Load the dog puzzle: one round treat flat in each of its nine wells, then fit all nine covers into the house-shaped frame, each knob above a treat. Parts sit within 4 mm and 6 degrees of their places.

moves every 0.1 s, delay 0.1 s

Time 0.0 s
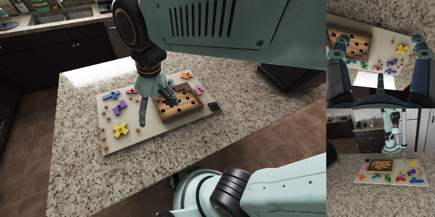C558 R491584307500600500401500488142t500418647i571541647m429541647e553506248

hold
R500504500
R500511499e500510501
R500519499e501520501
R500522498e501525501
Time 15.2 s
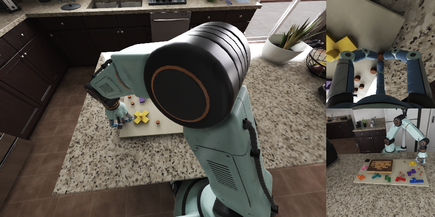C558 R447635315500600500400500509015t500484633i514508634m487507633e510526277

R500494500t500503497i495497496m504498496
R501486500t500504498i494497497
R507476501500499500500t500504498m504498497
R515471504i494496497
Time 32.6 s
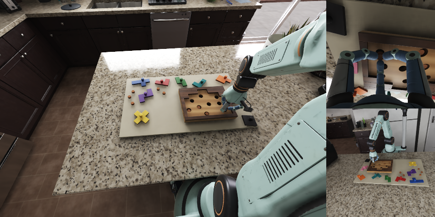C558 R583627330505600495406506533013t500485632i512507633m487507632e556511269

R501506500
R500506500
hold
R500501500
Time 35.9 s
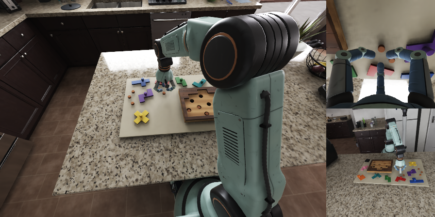C558 R501629366500600499407500537028t500478632i519511633m481511633e532528294

R500500500
hold
R500500500
R499503497
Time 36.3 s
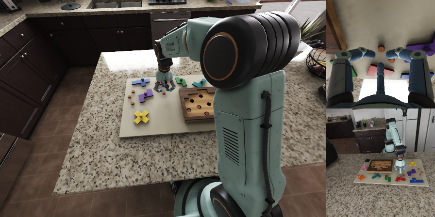C558 R501629366500600500407500537028t500478632i519511633m481511633e532528294

R498506494
R499508495
R500510498
R500510500
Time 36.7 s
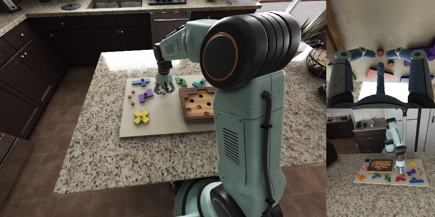C558 R500632364500600500407500537028t500478632i519511633m481511633e531528294

R500509500
R500505500
hold
hold
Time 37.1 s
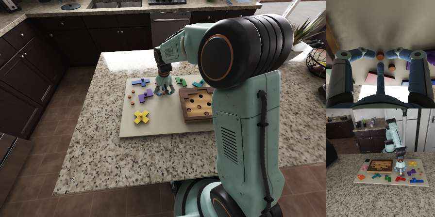C558 R500635364500600500407500537028t500478632i519511633m481511633e531529295

R500501500t500506500i496497500m504498500
hold
Ri496497500m504497500
Rt500503500i496498500m504497500
Rt500503500i496498500m504497500
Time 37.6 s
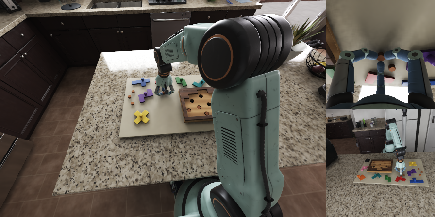C558 R500635364500600500407500537018t500484632i515508633m485509633e531529295

Rt500504500i495498500m505498500
Rt500500499i498499498m502499498
R500499500t500501498i496497496m504498496
R500493500i495497496
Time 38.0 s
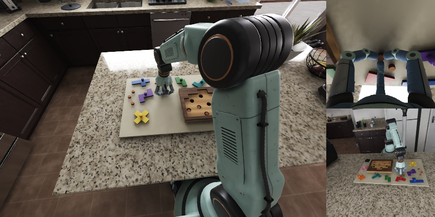C558 R500635364500600500407500537014t500485633i513508633m487507633e531529295

R501485500t500503499m504498498
R509476499t500504498i495497497m505497498
R520472497t500505497i494497497m505497497
R536476493500499500500i494496496m506496496
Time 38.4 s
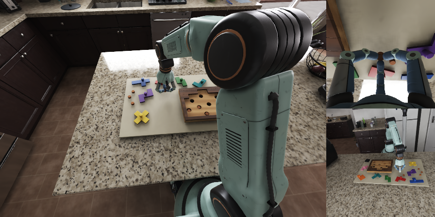C558 R503627364500600501407500537013t500485633i513507632m488507632e533526292

R550482490t500506497i493496496
R557490490
R558496491
R560499490499499499500
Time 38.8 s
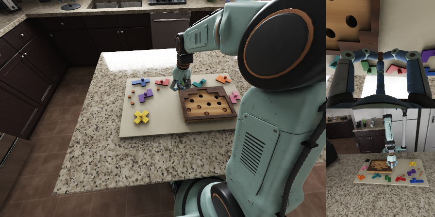C558 R525620360499600501407499536013t500485633i512507633m487507632e541519284

R560501489
R553504490
R542508492
R527513495
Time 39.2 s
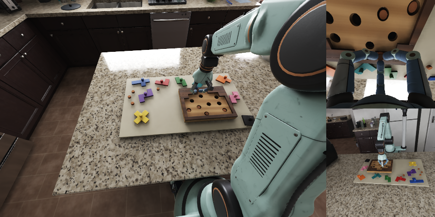C558 R549621355499600500406499535013t500485633i512507633m487507632e549516280

R515516497
R506511499
hold
hold
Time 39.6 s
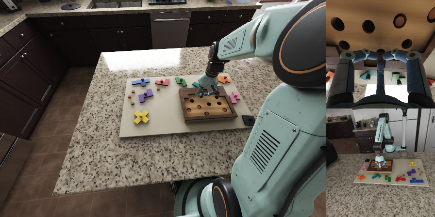C558 R555626354500600500406500535013t500485633i512507633m487507632e551517281

hold
R499503501t500506496i494495496
R499506501
R499508501
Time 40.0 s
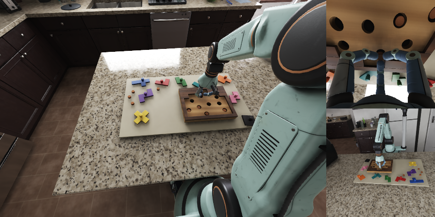C558 R555627354500600500406500535013t500485633i512507633m487507632e551517281

R500508501
R500505500
hold
hold
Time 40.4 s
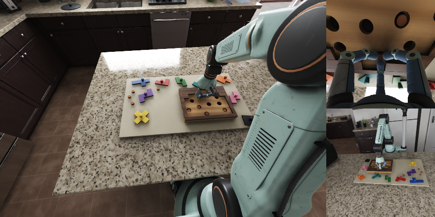C558 R555630354500600500406500535013t500485633i512507633m487507632e551518283

Rt500505496i496496496m504496497
R500501500t500502499i498499499m502499499
Rt500499500i501501500m499501500
R500500500t500497500i503502500m497502500
R500493500t500494500i505503500m495503500
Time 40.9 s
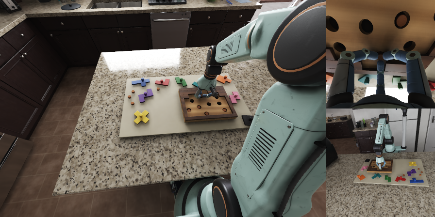C558 R555630354500600500406500535013t500485633i512507633m487507633e551518283

R497486500500499500500t500493500i506503500m494503500
R487480502t500496500
R475477507500498500500
R461482511
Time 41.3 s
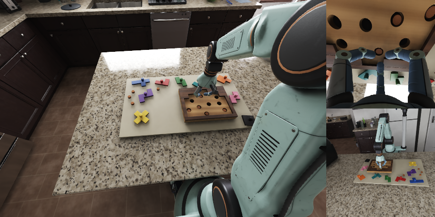C558 R552625355500600500406500535026t500478633i518510633m482510632e550517281

R451489515500498500500
R445496518500497501500
R444499519
R445501518500498501500
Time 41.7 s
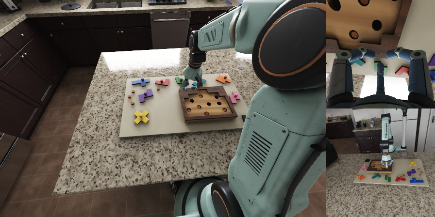C558 R532619361501600500405501531028t500478633i519511633m481511632e545519284

R445501517500497501500
R445502518
R447504518501498501500
R455510516501498500500
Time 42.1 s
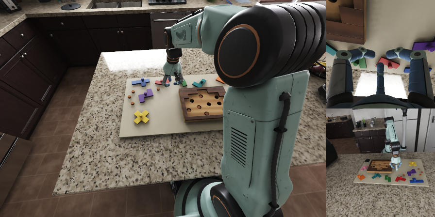C558 R508619369500600500404500528028t500478633i519511633m481511632e535526293

R466517512500498500500
R479520507
R491519504501499501500
R497511501
